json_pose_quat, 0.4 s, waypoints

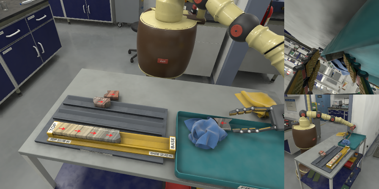R 609 326 45, -5 -91 -40, 85 18 -50, 57. Base. Camera 1110 5 583, -74 -9 -67, -15 99 3
{"arm": {"position": [0.609, 0.326, 0.045], "rotation": [0.248, 0.417, 0.727, -0.486], "gripper": 0.057}, "base": [0.000, 0.000, 0.000]}

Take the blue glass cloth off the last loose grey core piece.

{"arm": {"position": [0.620, 0.322, 0.068], "rotation": [0.091, 0.498, 0.754, -0.420]}}
